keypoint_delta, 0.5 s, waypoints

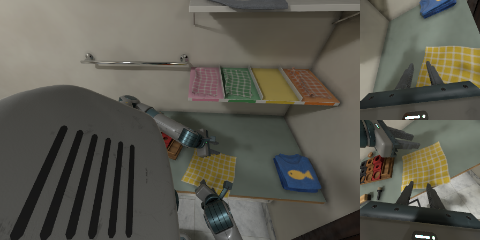R 105 750 320, 2 75 67, 74 44 -51, 45. L 179 747 529, 61 73 30, 4 35 -94, 43. Base. Camera 834, -2 71 71, 100 3 0

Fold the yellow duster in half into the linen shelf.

R494498513502511492517502490 L509498493495503514461513521 B500500500
